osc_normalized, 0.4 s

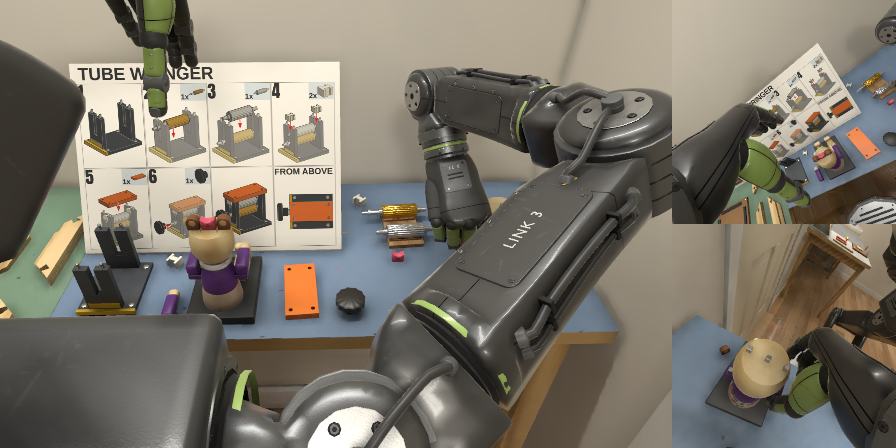R 401 -417 88, 0 -22 -98, -100 -1 0, 31, tips 15 14 125, 16 76 125, 6 45 63, -10 43 55, -22 42 51. L 356 -63 361, 0 0 -100, -100 0 0, 96, tips 15 12 123, 21 -106 124, 4 -106 125, -13 -107 122, -28 -104 102. Camera -109 -205 546, 78 -3 -62, -4 -100 0

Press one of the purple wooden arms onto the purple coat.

[-0.001, 0.000, -0.014, 0.000, 0.000, 0.000, 0.67, 0.000, 0.000, 0.000, 0.000, 0.000, 0.000, 0.000, 0.000, 0.000, 0.000, 0.000, 0.000, 0.000, 0.000, 0.000, 0.000, 0.000, 0.000, 0.000, 0.000, 0.000, -1.00, 0.000, 0.000, 0.000, 0.000, 0.000, 0.000, 0.000, 0.000, 0.000, 0.000, 0.000, 0.000, 0.000, 0.000, 0.000]
